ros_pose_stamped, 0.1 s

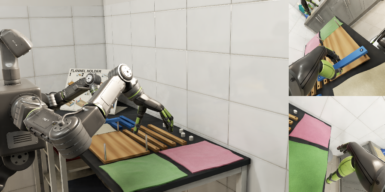R 409 -409 193, 0 0 -100, 94 -34 0, 96, tips 15 -12 123, 21 106 124, 4 106 125, -13 107 122, -28 104 102. L 422 130 86, 1 -2 -100, 4 100 -2, 16, tips 16 -30 124, 24 -61 125, 6 -62 125, -10 -43 56, -22 -42 51. Base. Camera -142 -1356 549, 47 86 -21, 87 -49 -3
right_pose: {position: {x: 0.4091, y: -0.4095, z: 0.1929}, orientation: {x: -0.819, y: -0.574, z: 0.001, w: 0.000}}
right_gripper: {position: 0.0960}
right_thumb: {thumb_x: 0.0150, thumb_y: -0.0120, thumb_z: 0.1231}
right_index: {index_x: 0.0211, index_y: 0.1056, index_z: 0.1242}
right_middle: {middle_x: 0.0040, middle_y: 0.1062, middle_z: 0.1253}
right_ring: {ring_x: -0.0125, ring_y: 0.1067, ring_z: 0.1216}
right_little: {little_x: -0.0281, little_y: 0.1044, little_z: 0.1022}
left_pose: {position: {x: 0.4216, y: 0.1295, z: 0.0863}, orientation: {x: 0.020, y: 1.000, z: -0.009, w: 0.003}}
left_gripper: {position: 0.0163}
left_thumb: {thumb_x: 0.0158, thumb_y: -0.0303, thumb_z: 0.1239}
left_index: {index_x: 0.0240, index_y: -0.0615, index_z: 0.1254}
left_middle: {middle_x: 0.0059, middle_y: -0.0617, middle_z: 0.1247}
left_ring: {ring_x: -0.0100, ring_y: -0.0431, ring_z: 0.0561}
left_little: {little_x: -0.0221, little_y: -0.0415, little_z: 0.0505}
base: {forward: 0.0000, left: 0.0000, turn_left: 0.000}

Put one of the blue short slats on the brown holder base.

right_pose: {position: {x: 0.4090, y: -0.4095, z: 0.1929}, orientation: {x: -0.819, y: -0.574, z: 0.001, w: 0.000}}
right_thumb: {thumb_x: 0.0149, thumb_y: -0.0119, thumb_z: 0.1231}
left_pose: {position: {x: 0.4216, y: 0.1298, z: 0.0577}, orientation: {x: 0.020, y: 1.000, z: -0.009, w: 0.002}}
left_gripper: {position: 0.0014}
left_thumb: {thumb_x: 0.0184, thumb_y: -0.0541, thumb_z: 0.1149}
left_index: {index_x: 0.0217, index_y: -0.0485, index_z: 0.1211}
left_middle: {middle_x: 0.0054, middle_y: -0.0514, middle_z: 0.1205}
left_ring: {ring_x: -0.0101, ring_y: -0.0433, ring_z: 0.0561}
left_little: {little_x: -0.0218, little_y: -0.0415, little_z: 0.0504}
